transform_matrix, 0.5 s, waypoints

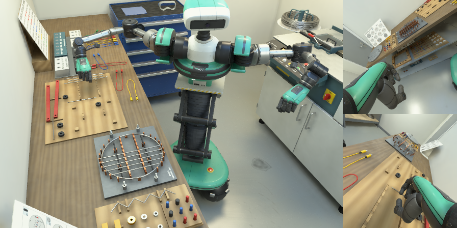R 186 -620 87, 1 4 -100, 84 54 2, 4, tips 18 33 106, 18 61 108, 6 43 74, -10 40 66, -22 39 59. L 370 421 195, 1 0 -100, -68 73 -1, 5, tips 18 -32 106, 18 -61 108, 6 -44 74, -10 -41 66, -22 -39 59. Base. Camera 1446 130 965, -76 -16 -63, -22 98 1
right matrix: -0.545 0.838 0.006 0.186 0.838 0.545 0.035 -0.620 0.026 0.024 -0.999 0.087; gripper: 0.004; thumb: 0.018 0.033 0.106; index: 0.018 0.061 0.108; middle: 0.006 0.043 0.074; ring: -0.010 0.040 0.066; little: -0.022 0.039 0.059
left matrix: -0.734 -0.679 0.008 0.370 -0.679 0.734 -0.005 0.421 -0.003 -0.009 -1.000 0.195; gripper: 0.005; thumb: 0.018 -0.032 0.106; index: 0.018 -0.061 0.108; middle: 0.006 -0.044 0.074; ring: -0.010 -0.041 0.066; little: -0.022 -0.039 0.059
base: 0.000 0.000 0.000

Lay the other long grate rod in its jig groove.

right matrix: -0.522 0.841 -0.141 0.096 0.846 0.531 0.038 -0.692 0.107 -0.099 -0.989 0.046; gripper: 0.005; middle: 0.006 0.044 0.073; little: -0.021 0.039 0.059
left matrix: -0.734 -0.679 0.008 0.371 -0.679 0.734 -0.004 0.420 -0.003 -0.008 -1.000 0.195; gripper: 0.006; middle: 0.006 -0.043 0.074; ring: -0.010 -0.040 0.065; little: -0.021 -0.040 0.058
